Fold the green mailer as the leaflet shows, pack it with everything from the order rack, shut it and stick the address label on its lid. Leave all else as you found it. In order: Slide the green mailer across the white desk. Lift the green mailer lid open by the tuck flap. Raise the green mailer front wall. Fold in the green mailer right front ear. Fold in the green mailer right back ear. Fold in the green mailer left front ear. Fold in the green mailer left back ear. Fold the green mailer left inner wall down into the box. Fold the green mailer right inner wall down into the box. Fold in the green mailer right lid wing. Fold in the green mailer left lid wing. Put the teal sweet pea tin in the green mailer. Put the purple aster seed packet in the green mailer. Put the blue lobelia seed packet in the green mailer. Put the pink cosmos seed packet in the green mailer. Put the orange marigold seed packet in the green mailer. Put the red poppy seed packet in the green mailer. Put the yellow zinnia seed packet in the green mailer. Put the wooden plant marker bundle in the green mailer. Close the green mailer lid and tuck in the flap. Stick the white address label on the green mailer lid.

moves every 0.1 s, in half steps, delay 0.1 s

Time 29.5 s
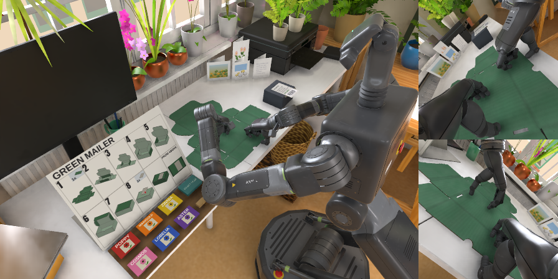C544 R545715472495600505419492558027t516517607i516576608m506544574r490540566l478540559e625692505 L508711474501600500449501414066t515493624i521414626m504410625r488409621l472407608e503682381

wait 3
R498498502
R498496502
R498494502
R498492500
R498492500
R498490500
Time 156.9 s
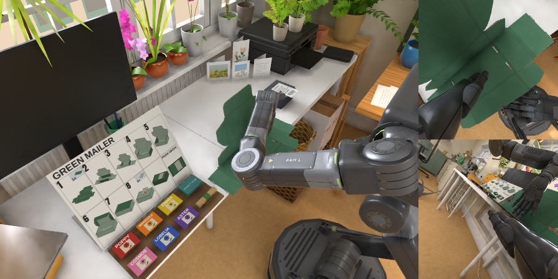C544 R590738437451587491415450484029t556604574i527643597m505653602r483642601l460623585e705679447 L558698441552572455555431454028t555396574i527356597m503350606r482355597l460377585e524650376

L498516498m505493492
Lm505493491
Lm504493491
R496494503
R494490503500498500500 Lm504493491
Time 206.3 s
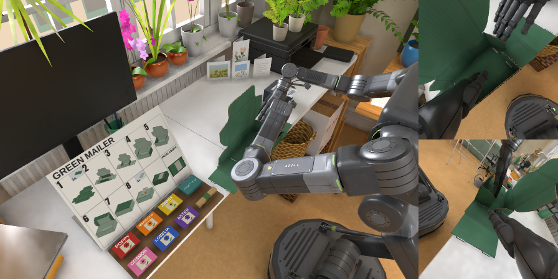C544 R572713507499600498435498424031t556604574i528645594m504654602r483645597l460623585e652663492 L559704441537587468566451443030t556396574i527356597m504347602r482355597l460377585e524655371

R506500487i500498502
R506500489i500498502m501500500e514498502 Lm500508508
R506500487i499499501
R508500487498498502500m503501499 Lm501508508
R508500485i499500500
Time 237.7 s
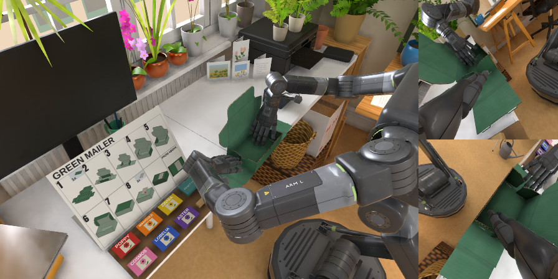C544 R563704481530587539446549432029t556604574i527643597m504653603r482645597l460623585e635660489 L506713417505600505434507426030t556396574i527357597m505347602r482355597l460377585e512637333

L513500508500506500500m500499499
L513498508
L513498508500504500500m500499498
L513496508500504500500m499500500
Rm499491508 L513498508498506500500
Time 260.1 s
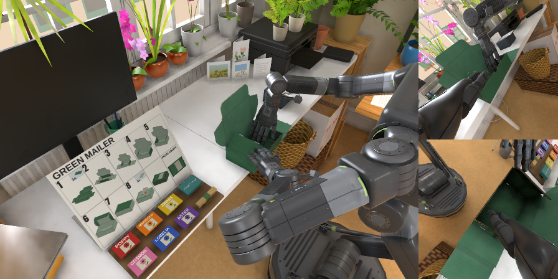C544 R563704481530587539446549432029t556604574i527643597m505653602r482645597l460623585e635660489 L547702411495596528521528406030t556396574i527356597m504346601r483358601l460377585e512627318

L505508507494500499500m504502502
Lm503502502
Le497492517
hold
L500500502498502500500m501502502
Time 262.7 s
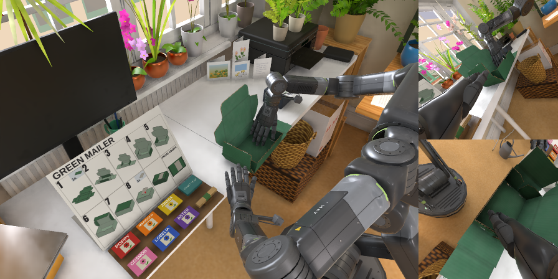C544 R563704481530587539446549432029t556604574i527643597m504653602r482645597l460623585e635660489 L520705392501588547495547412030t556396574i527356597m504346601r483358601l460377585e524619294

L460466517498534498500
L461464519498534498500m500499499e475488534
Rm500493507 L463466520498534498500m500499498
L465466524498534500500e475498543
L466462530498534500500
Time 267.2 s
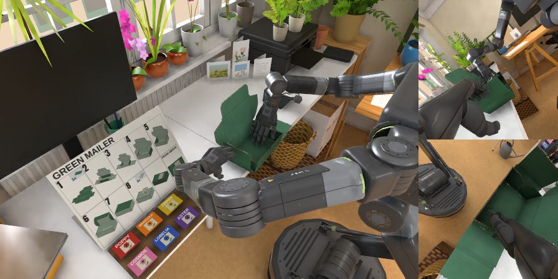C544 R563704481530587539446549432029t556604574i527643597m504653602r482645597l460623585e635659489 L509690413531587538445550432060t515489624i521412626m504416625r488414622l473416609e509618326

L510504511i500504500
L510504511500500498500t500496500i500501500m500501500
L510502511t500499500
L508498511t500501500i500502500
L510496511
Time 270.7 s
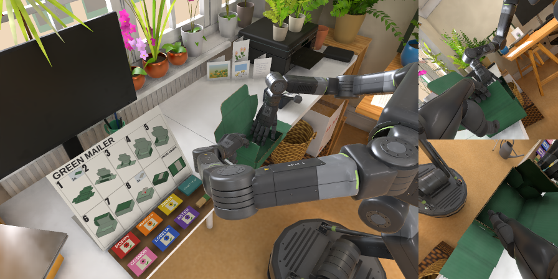C544 R563704481530587539446549432029t556604574i527643597m504653602r482645597l460623585e635660489 L523690430532587538446550432055t515488624i521419625m504418625r488418622l473416609e508618336

Rm498495505 L510502511
L510502513i500500501
Rm498494505 L510502513
L508502511
Rm499494506 L508504511
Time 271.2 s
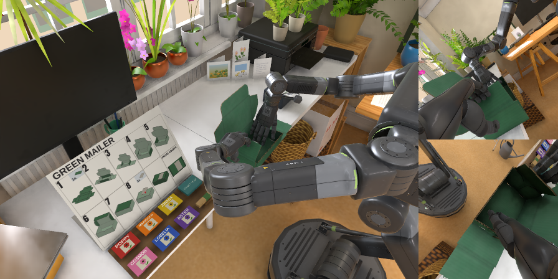C544 R563704482530587539446549432030t556604574i527643597m504654601r482645597l460623585e635660489 L525691433532587538446550432055t515488624i521419625m504418625r488418622l473416609e507619337

Rm499493507 L508504511
L510506511
L510506509
L510506509i500498500
L510506509t500501500i500497500m500499500r500499500l500499500
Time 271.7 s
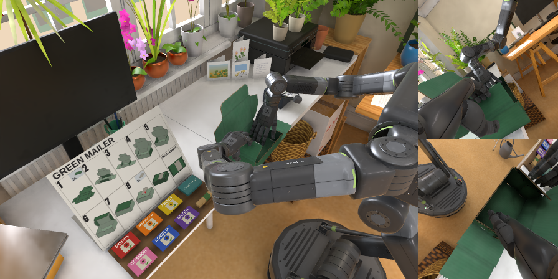C544 R563704481530587539446549432029t556604574i527643597m504654601r482645597l460623585e635660489 L526692435532587538446550432055t515488624i521419626m504418625r488418622l473416609e507620339

L508508509502500500500
L505510507504500497500m500498500l500499500
L505512505506500497500i500500499
L505512505506498497500i500501500m500497501
Rm498494508 L505512505504498497500t500499500m500499501r500501500l500501500
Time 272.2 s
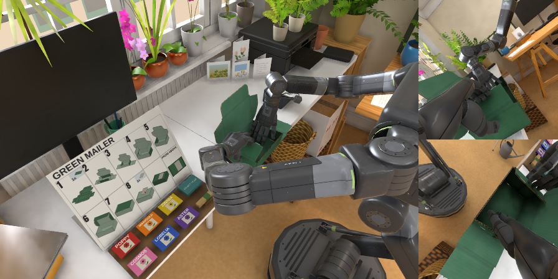C544 R563704481530587539446549432029t556604574i527643597m504654601r482645597l460623585e635660489 L528694436533585540447552434057t515489624i521416625m504418625r488417622l472415609e508623340

L505512505500500500500t500497500i500502500m500501500
Rm499493508 L505510507494500503500t501491500i500504500m500503500
Rm499494507 L507508507491500508500t500499500i500501500m500501500l500501500
Rm499494506 L507508507487500510500
L507510507484502513500t500502500i500499500m500501500
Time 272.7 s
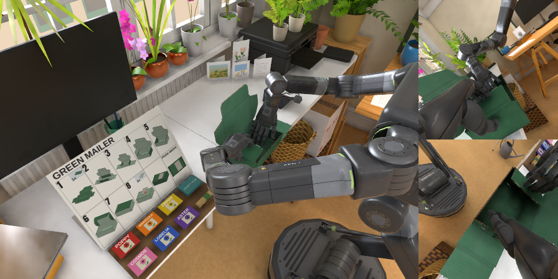C544 R563704481530587539446549432030t556604574i527643597m504654602r482645597l460623585e635660489 L528697437531586539446550432053t515486624i521419625m504418625r488418622l472416609e508623342

Rm499495505 L508512509482500513500r500502500l500502500
Rm499494507 L505512507482500513500t500494500i500503500m500501500r500506500l500505500
L505512505484500513500t500492499i500504500m500501500l500505500
L503510504484500513500
L502512502486500512500t500493499m500501500
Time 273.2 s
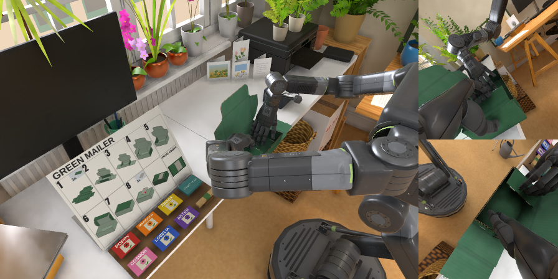C544 R563704482530587539446550432030t556604574i527643597m504654602r482645597l460623585e635660489 L529699438523593528442536427052t515486624i521421625m504419625r488423622l472421609e507618347

L502512502487500510500i500502500
Rm499493507 Li500503500m500502500
L502504502496500503500t501495500i500504500m500503500r500502500l500502500
Rm498494506
hold
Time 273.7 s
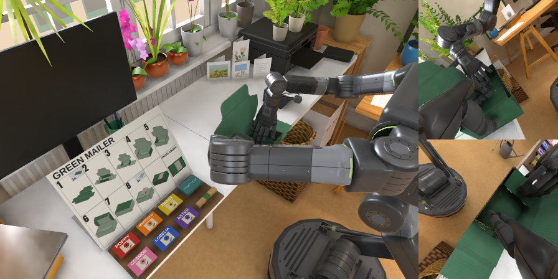C544 R563704481530587539446549432030t556604574i527643597m504654602r482645597l460623585e635660489 L529701438517597520440526424047t515483624i521422626m504420625r488425622l472423609e507613352

hold
L502502502498500500500t500495500
Rm499493507 L504506499494500503500
L504510499491500508500
L504514497489502510500t501495500
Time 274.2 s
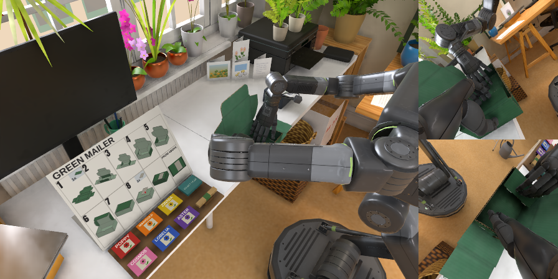C544 R563704481530587539446549432030t556604574i527643597m504654601r482645597l460623585e635660489 L529702438515597518440523424046t515482624i521423626m504421625r488425622l472424609e507612353

L504514497487502510500t501494500i500505500m500503500r500503500l500502500
L502512498487500508500t501494499i500505499m500503500l500503500
L502512498489500508500t501494499i500505499m500503500r500503500l500503500e504488522
L499510496491500508500i500504499m500502500r500503500l500503500
L497510494491500508500t500495500m500502500e502496512
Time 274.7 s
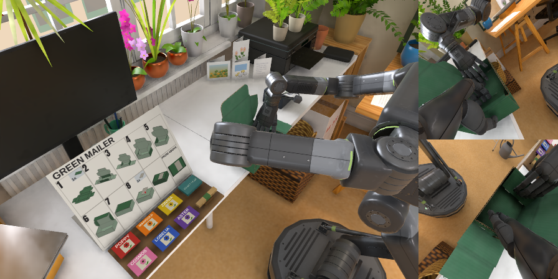C544 R563704482530587539446549432030t556604574i527643597m504654601r482645597l460623585e635660489 L528705437507599508438511422037t515478624i521427625m504425625r488429622l472427609e508607359

Rm499493508 L497506496491500506500i500503500
L499506496493500505500t500497500i500504500m500502500r500502499l500501500
L499504494495500505500t500497500i500504500m500502500l500502500e501498506
Rm499492508 L499504494t500496500i500504500m500502500
L497504494496500503500i500504500m500502500l501502500
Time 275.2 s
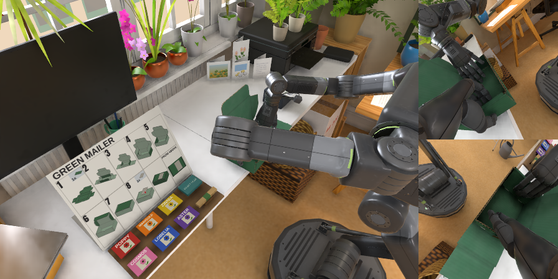C544 R563704482530587539446549432030t556604574i527643597m504654601r482645597l460623585e635660489 L528706436503600504438505422031t515474624i521429625m504428625r488431621l472430609e509606361

L497504494496500503500t500497499i500505499m500502500l501502500e500502500
L497502494496500503500t500495499m500503500l500503500
L499500494496500503500
Rm498492509 Lt500496500i500504500m500502500
L500498498t500496499i500505499m500502499l500501500e500502498
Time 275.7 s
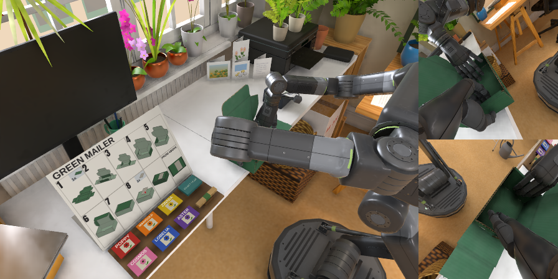C544 R563704482530587539446549432030t556604574i527643597m505654601r482645597l460623585e635660489 L527707435501600501438502422023t515469623i521431625m504430625r488431621l472433609e509606361

Lt501495498i500506499m500503499l500502500
Lt501494498i500507499m500504499
Rm498493508 Lt501493499
R509512503 Lt501493498i500507498
Rm499494507 Lt501491498i500508498m500503500l501501500
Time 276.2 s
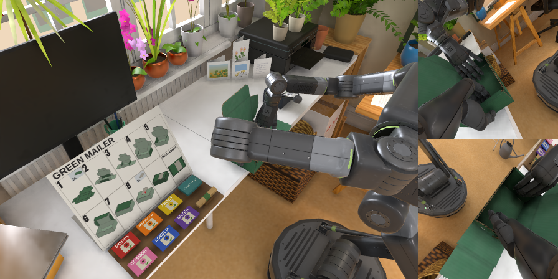C544 R563704482530587539446549432030t556604574i527643597m504654602r482645597l460623585e635660489 L527707435501600501438501422019t515467623i521433625m504433625r488431621l472435609e509606361

Rm499493507 Lt501489497i500509498m500504500l501502500
Rm499492508 Lt501488496i500510498m500505499r500501500
Rm499492507 Lt501487495i500511497
Rm499493507 Lt501485495i500512497m500506498l500501500
Rm499492508 Li499513497r500501500
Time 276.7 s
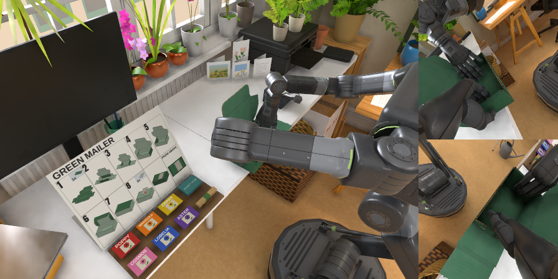C544 R563704482530587539446549432030t556604574i527643597m504654601r482645597l460623585e635660489 L527707435501600501438501422018t516466623i521434625m504433625r488432621l473437609e509606360

Rm499491508 L500500498t501484494i499513496m500507498
L499500496t501482494i499514496r500501500e497506492
Rm499491509 L497500496t502481493r500501500
Rm500493507 Lt502480492i500515495m500507497r500502500
L497500496t502479492i500516495m500508497
Rm500493508
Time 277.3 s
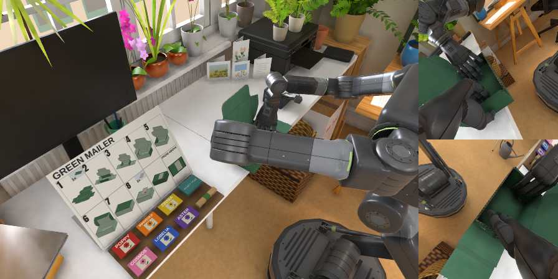C544 R563704482530587539446549432030t556604574i527643597m504654600r482645597l460623585e635661490 L527707434501600501438502422017t515465623i521434626m504434625r488434621l473438609e508607359

Lt502478491i499517494m501509497r500502500
Lt502477490i499518494
Rm500491510 Lt503476490r500503499
Rm500490511 Lt503475489i500519494r500503499
Rm500489512 Lt503474488i500520493m500510497l500501500
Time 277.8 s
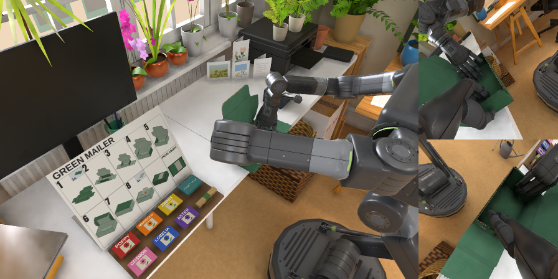C544 R564704482530587539446549432030t556604574i527643597m504655600r482645597l460623585e635661490 L527707434501600501438502422016t515465623i521434625m504434625r488434621l473438609e508607359

Lt503473488i499520493m500510497l500502500
Lt503472487i498520493m500510497
Rm500489511 Lt503471487i499520493m500510497r500502500
Lt504471486i500520493r500502500l500502500
Lt504470485i500520492m500509497r500502500
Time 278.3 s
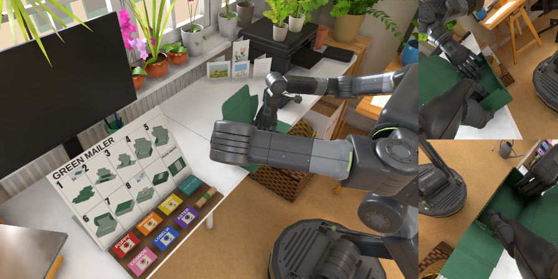C544 R563704481530587539446549432029t556604574i527643597m504653603r482645597l460623585e635661490 L526707434501600501438501422004t516459622i521441624m504440624r488437621l473439609e508607359

Li498519492m500509496r500503500l500503500
Lt503472485i498520492l500502500
Rm500491509 L502496502t504469483i498521491m501510496r500503499l501502499e499504496
L500496500t505468482r500503499l501503499
Lt505467481i500521490
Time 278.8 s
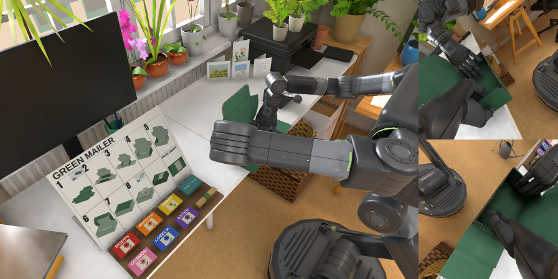C544 R563704481530587539446549432029t556604574i527643597m504653603r482645597l460623585e635660490 L527707434501600500437501422004t515460622i517441624m504441624r488440620l472441609e508607359

Lt506466480i504522491l501501500
Rm500491509 Lt506465479i504522490m501510495
hold
hold
hold
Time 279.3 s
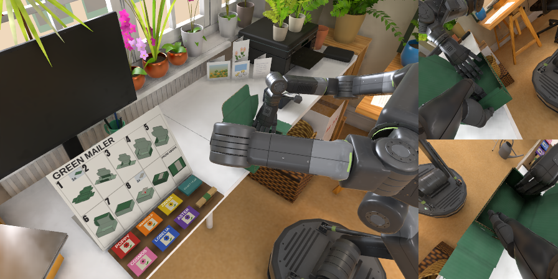C544 R563704481530587539446549432029t556604574i527643597m504653603r482645597l460623585e635660490 L526707434501600500437501422003t515459622i516441624m505441624r488440621l473441609e508608358

Li504523489r500503499l499502499
Rm500492508
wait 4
L500496498
Lt505466480m500511495l500502500
hold
hold
Lt503475488i501517493m500508497r500502499
Lt501492497i501505498m500502499r500501500l500501500
Lt500501500i500499500m500499500r500499500l500499500
L502496500t500501500i499499500m500499500r500498500l500498500
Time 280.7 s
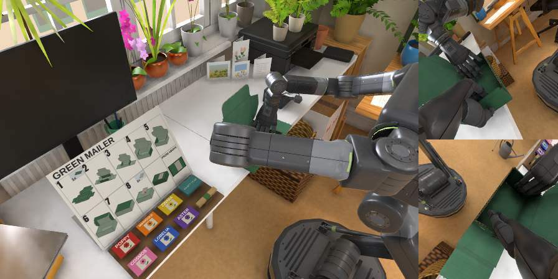C544 R563704482530587539446549432029t556604574i527643597m504653602r482645597l460623585e635660490 L526707434501600501437501422006t515461623i519440625m505440625r487440621l472441609e508607358

L502496502r500499500l500499500
hold
L502498502t500503499i500496499m500496499r500496500l499496500
Rm500492508 Lt500511501i501491500m500491500r500493500l500492500
Lt500514501i502491500r500495501l500492500
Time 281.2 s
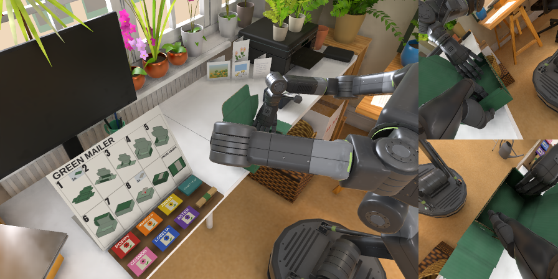C544 R563704482530587539446549432029t556604574i527643597m504653602r482645597l460623585e635660490 L526706434501600501438501422016t515466623i519435624m505435624r487435621l472435609e508607359

L502498500t500509502i502497501m499497501r500497501l500494500
Lt500503501l500497500
hold
Lm500501500
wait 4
L502500500
hold
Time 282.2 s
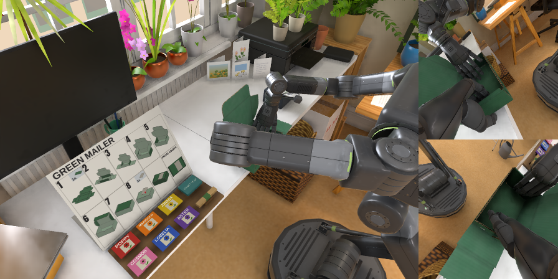C544 R563704482530587539446549432029t556604574i527643597m504653602r482645597l460623585e635660490 L526706434501600501438501422028t515474624i521432625m504432625r487432622l472430609e508607359

hold
hold
R506486501505500495500 L502504500t500497500i500504500m500503500r500504500l500504500
R507458503502500498500 L502508500t500495500i500505500m500505500r500505500l500505500
R507430507 L502510500t500495500i500506500m500505500r500505500l500505500
R510412509m500504497 L502508500t500496500i500506500m500505500r500505500l500506500
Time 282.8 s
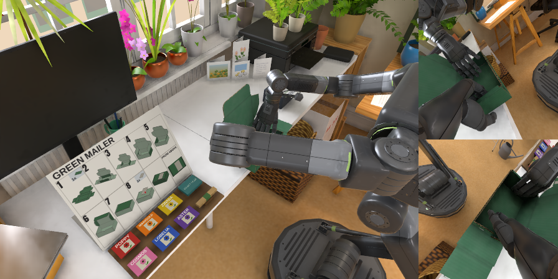C544 R564698482530587539446549432026t556604574i527643597m504646610r482645597l460623585e635658491 L526708434501600500438501422019t515470624i521437626m504436625r487437622l472434609e508608359

R514406512m500507493e496450527 L502504498t500496500i500506500m500505500r500505500l500506500
R520408513500502500500e509432541 Lt500496500i500506500m500505500r500505500l500506500
R536436506495512507500m500503496e540444544 Lt500496500i500506500m500505500r500506500l500506500
R555474499492524511500 Lt500495500i500507500m500505500r500506500l500506500
R568500495488532516500 Lt499500500i500501500m500506500r500503500l500505500
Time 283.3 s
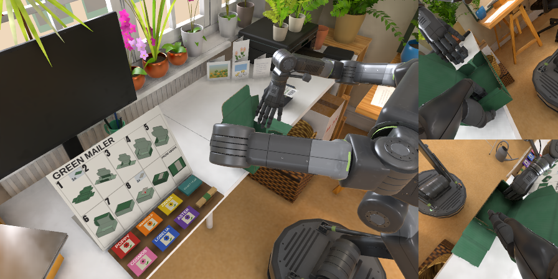C544 R570682484529589535439546435029t556604574i527643597m504653602r482645597l460623585e641648499 L526709434501600501438501422007t515466625i521444627m504444626r487444622l472444610e508609359

R570506494487532518500 Lt500491497i500506497m500502498r500502499l500505500
R570506494487534518500 L500500500500502500500t503473489i499514494m501505497r501504498
R568506493487534518500 L500500500500504500500t505459478i499522489m501509494r501505498l501503499
R570504493487534516500e610510492 L498498500500506500500t506457474i498525487m501511494r501505498l501503499
R572504492487532518500 L498498500500506500500t505458475i499527486m500512494r501505498l501503499
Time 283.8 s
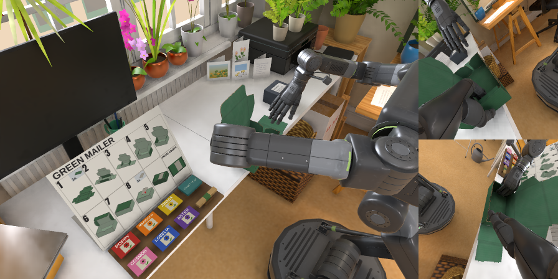C544 R584683482523595520420531449029t556604574i527643597m504653602r482645597l460623585e661651500 L527709434501600500436501423003t516463624i520445626m504445625r488447621l472448609e508609359

R574504494489532518500 L496498503500506500500
R572506494489534518500 L498500500500506500500
R572508492488534516500 L498500500500506500500
R567516491489532518500 L498498500500506502500
R561534486493532519500
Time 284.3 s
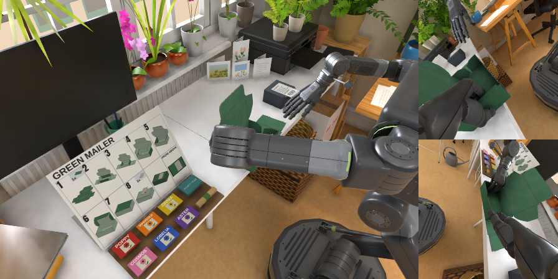C544 R602685480511599504404511473029t556604574i527643597m504653602r482645597l460623585e697644496 L526709435501600500432501427003t517463624i520445626m503446625r488448621l473450609e508611360

R554554481497534521500 Lt502468484i499522490m502508496r500502499
R551566475499534520500 L502500498500500500500t500488496i500508497m501503499r500501500
R548570472499534520500 Lt500501500i500499500m499500500r500499500l500499500
R546568470499532520500 Lt500501500i500499500m499499500r500498500l500498500
R543568468499530520500 L500498498t500499500r500499500l500499500e499506494
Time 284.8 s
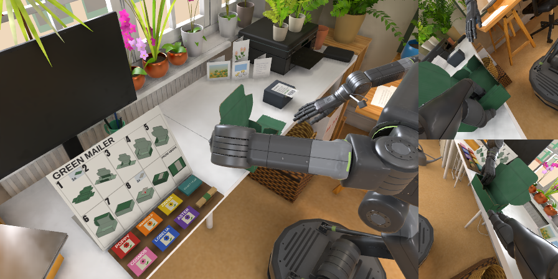C544 R614700475495600502400495501029t556604574i527643597m504653602r483645597l460623585e714629490 L526709435501600500432501427007t517466624i521443626m502445625r488447621l473449609e508611360

R541568469500530522500 L500486498t500499500r500499500l500499500
R542570473499532520500 L500470498t500502499i500497499m500496499r500496500l500496500e497492482
R537578480500526514500 L500450500t499508499i500489499m500490500r500488500l499487500
R524586488501516508500 L498440500t499503499i500496499m501497500r500495500l500492500
R507596495 L498438500t499504501i500495500m501495501r500493500l500492500e499466482
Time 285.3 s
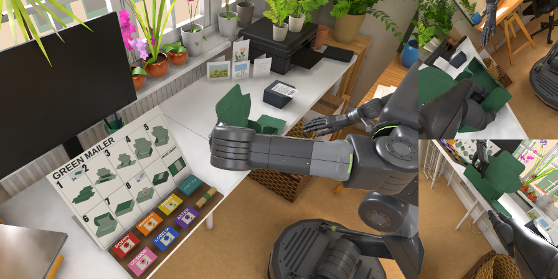C544 R622718470481598504404481522029t556604574i527643597m504653602r483645597l460623585e725643470 L526701435501600501432501427019t516471624i521435625m503438625r488438621l472439609e508607357

R500596498 L496442501t499498501i500502500m501502501r500501500l500501500
R498568500 L489458506t499495500i500505500m501504500r500504500e500488486
L481476509498500502500t499493500r500504500l500504500
L483496507t500494500i500505500m500506500r500504500l500504500
L490504504t500496500i500505500m500505500r500504500l500504500
